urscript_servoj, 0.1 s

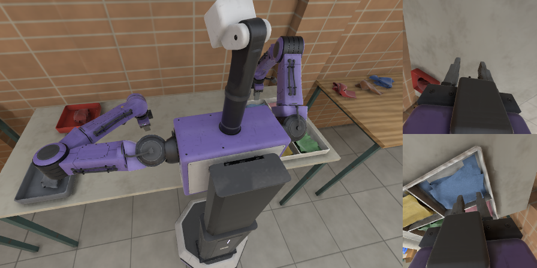R joints 136 9 -11 91 1 -46 -68, 542 -400 927, 4 -17 -99, 96 -26 9, 30. L joints 128 91 48 142 -82 -90 -3, 401 293 958, 34 -2 -94, -93 -14 -34, 44. Torso joints 754. Base. Camera -306 190 1667, 63 -17 -76, -23 -97 3
servoj([2.3705, 0.1579, -0.1963, 1.5929, 0.0115, -0.8047, -1.1881]) # right
rq_move(174) # right
servoj([2.2400, 1.5902, 0.8438, 2.4709, -1.4297, -1.5643, -0.0474]) # left
rq_move(135) # left
set_torso([0.754])
set_base([0.000, 0.000, 0.0000])

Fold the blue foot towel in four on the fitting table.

servoj([2.3561, 0.2036, -0.1523, 1.5448, 0.1008, -0.8949, -1.3670]) # right
set_base([0.000, 0.000, 0.0002])
